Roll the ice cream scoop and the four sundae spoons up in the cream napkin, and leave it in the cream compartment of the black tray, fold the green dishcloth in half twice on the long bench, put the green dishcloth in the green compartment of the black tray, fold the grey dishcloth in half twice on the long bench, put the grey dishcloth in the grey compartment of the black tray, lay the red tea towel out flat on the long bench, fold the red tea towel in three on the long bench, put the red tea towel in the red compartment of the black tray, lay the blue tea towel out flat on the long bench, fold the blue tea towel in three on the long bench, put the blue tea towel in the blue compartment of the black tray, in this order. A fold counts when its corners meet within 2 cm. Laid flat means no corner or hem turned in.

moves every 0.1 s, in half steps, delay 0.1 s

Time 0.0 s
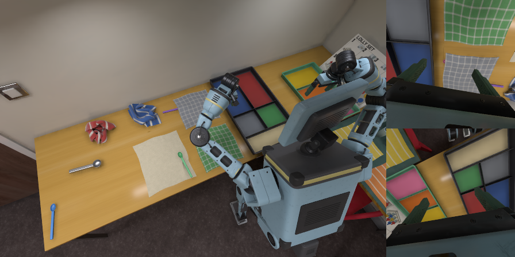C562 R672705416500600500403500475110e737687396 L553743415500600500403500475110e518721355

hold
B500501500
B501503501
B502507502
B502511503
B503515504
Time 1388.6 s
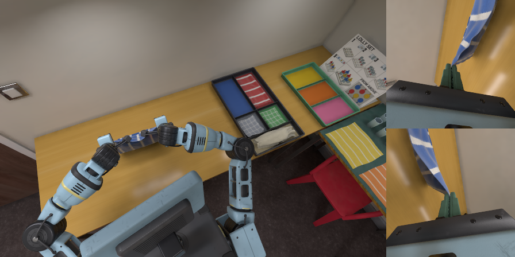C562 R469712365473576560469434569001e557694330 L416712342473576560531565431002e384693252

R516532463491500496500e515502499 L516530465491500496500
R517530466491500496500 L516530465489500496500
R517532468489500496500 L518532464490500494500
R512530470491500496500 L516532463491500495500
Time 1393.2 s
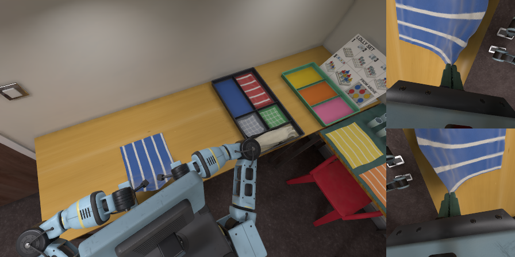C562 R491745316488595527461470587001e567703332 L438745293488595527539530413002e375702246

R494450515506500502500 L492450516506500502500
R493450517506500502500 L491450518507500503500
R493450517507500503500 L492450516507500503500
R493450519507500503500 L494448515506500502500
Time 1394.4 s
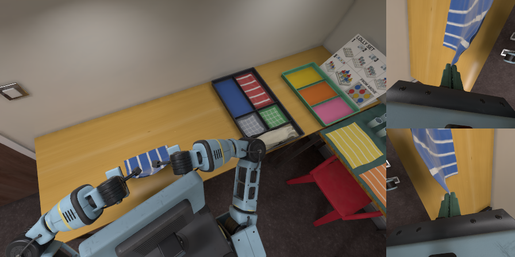C562 R487711326482590540463456582001e566688327 L434711302482590540536544418002e380687243

R497444501507500503500 L497446501507500503500
R497444501507500503500 L498446499506500502500
R499444502506500502500 L500446500505500504500
R499444502505500504500 L499446502507500505500
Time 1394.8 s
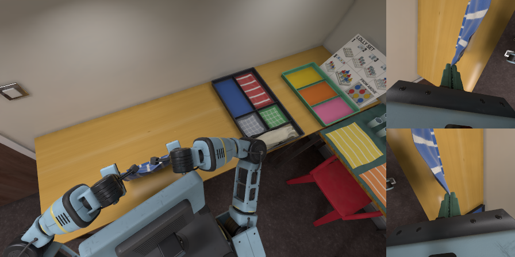C562 R487699326481588544464452580001e565683324 L433699302481588544536548420002e382682242

R500444500507500503500 L497446503507500503500
R497446501507500503500 L497446501507500503500
R496448500506500502500e494472483 L498448499506500502500e515472489
R497458501506500502500 L500456500506500502500
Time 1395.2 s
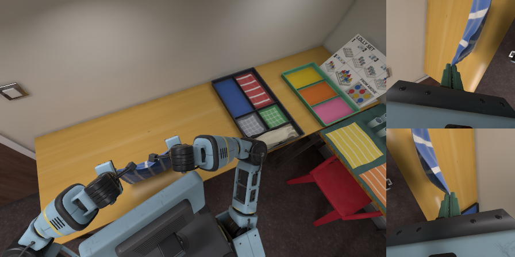C562 R486687326479585548465448578001e563678321 L433687302479585548534553422002e386677241

R500468500 L499468502
R500484500 L499484502
L499494502
hold
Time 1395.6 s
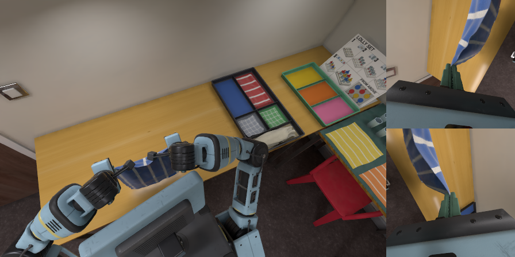C562 R486681326478584549465446577001e562674318 L433682302478584550534554423002e388673239

R500500500 L500500500
hold
hold
hold
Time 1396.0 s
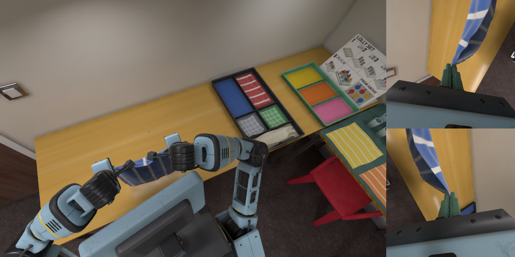C562 R486681326478584549465446577001e562674319 L433681302478584550534554423002e388673239

hold
hold
hold
hold
